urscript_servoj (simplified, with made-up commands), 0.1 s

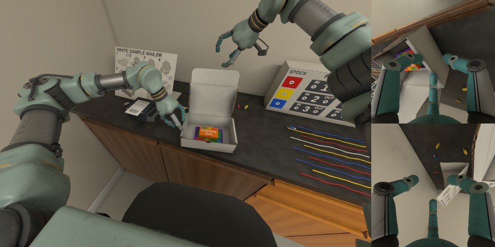R joints 107 13 -79 50 -108 87 63, 711 -21 302, 43 45 -78, -67 74 6, 62, tips 0 -39 146, 33 19 147, -34 19 146. L joints 92 47 -88 109 -101 83 130, 479 134 81, 2 -42 -91, -6 90 -42, 44, tips 0 30 147, 26 -15 146, -26 -15 146. Torso joints 405. Base. Head 13 46. Camera 106 19 486, 68 15 -72, 22 -98 0
right: servoj([1.8664, 0.2246, -1.3751, 0.8754, -1.8849, 1.5269, 1.1075])
right: rq_move(144)
right: set_thumb([0.000, -0.039, 0.146])
right: set_index([0.033, 0.019, 0.147])
right: set_middle([-0.034, 0.019, 0.146])
left: servoj([1.6035, 0.8184, -1.5377, 1.9026, -1.7632, 1.4493, 2.2735])
left: rq_move(176)
left: set_thumb([0.000, 0.030, 0.147])
left: set_index([0.026, -0.015, 0.146])
left: set_middle([-0.026, -0.015, 0.146])
set_torso([0.405])
set_base([0.000, 0.000, 0.0000])
set_head([0.2188, 0.7992])

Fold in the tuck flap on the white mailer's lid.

right: servoj([1.8389, 0.3336, -1.3674, 1.1694, -1.9379, 1.4763, 1.3115])
right: set_index([0.034, 0.019, 0.146])
right: set_middle([-0.034, 0.020, 0.146])
left: servoj([1.5856, 0.8205, -1.5419, 1.9123, -1.7797, 1.4302, 2.2852])
left: set_index([0.026, -0.016, 0.146])
left: set_middle([-0.027, -0.015, 0.146])
set_base([0.000, 0.000, -0.0001])
